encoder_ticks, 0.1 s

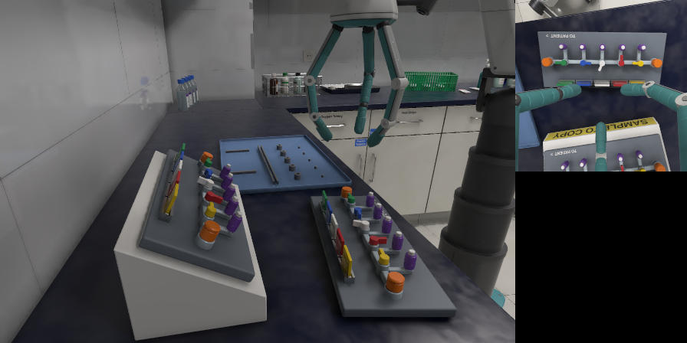R joints 95 34 -95 83 -86 88 -147, 571 -106 199, 0 1 -100, 97 26 0, 59, tips 0 -36 199, 31 18 199, -31 18 199. Torso joints 440. Base. Camera 985 122 326, -64 -67 -38, -72 70 -2
3124,2439,971,2995,1065,3048,381,59,0,-36,199,31,18,199,-31,18,199,440,0,0,2048

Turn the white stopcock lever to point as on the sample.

3114,2431,967,2979,1059,3038,389,64,0,-39,199,34,20,199,-34,20,199,440,0,0,2048
